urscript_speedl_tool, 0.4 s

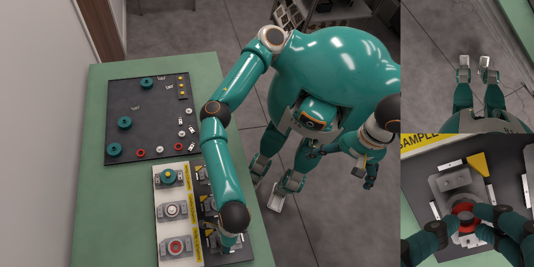R 82 847 158, 0 100 1, 9 -1 100, 13, tips 0 -16 145, 12 14 147, -12 15 146. L 356 609 278, 0 100 0, -87 0 49, 126, tips 0 75 145, 12 -74 147, -12 -74 147. Base. Camera 916, 0 85 53, 100 -1 0

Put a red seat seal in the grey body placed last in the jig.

speedl(in_tool([-0.003, -0.003, 0.003, -0.01, 0.00, -0.01]), a=5) # right
rq_move(255) # right
set_thumb([0.000, 0.000, 0.000]) # right
set_index([0.000, 0.000, 0.000]) # right
set_middle([0.000, 0.000, 0.000]) # right
speedl(in_tool([0.000, 0.000, 0.000, 0.00, 0.00, 0.00]), a=5) # left
rq_move(0) # left
set_thumb([0.000, 0.000, 0.000]) # left
set_index([0.000, 0.000, 0.000]) # left
set_middle([0.000, 0.000, 0.000]) # left
set_base([0.000, 0.000, 0.000])
